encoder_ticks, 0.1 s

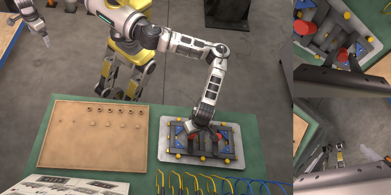R joints 82 54 -57 124 -79 114 -109, 343 -213 226, 0 0 -100, 0 -100 0, 110. L joints 97 121 -98 101 -94 88 44, 180 604 92, 0 1 -100, 89 -46 0, 41. Torso joints 416. Base. Camera 639 666 1032, -42 -31 -85, -66 75 6
2978,2662,1395,3457,1147,3346,805,110,3151,3425,928,3201,974,3050,2543,41,416,0,0,2048

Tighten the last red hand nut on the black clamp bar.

2988,2658,1399,3452,1158,3354,808,110,3140,3426,947,3202,984,3058,2849,41,410,0,0,2048
